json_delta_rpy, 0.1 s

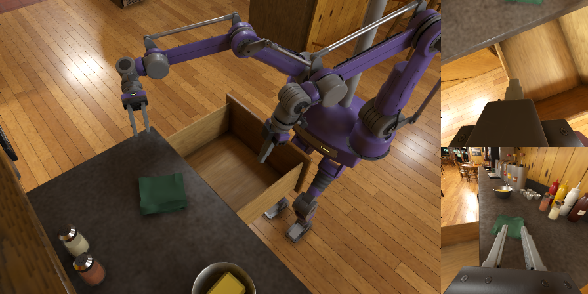R 666 -268 397, 36 87 -34, 92 -38 0, 29. L 417 38 352, 29 -9 -95, -28 -96 0, 0. Camera 919 422 1149, -42 -49 -77, -77 64 1

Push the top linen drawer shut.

{"left": {"position": {"x": -24.3, "y": 0.2, "z": -3.2}, "rotation": {"roll": 0.4, "pitch": 0.5, "yaw": -0.6}}}
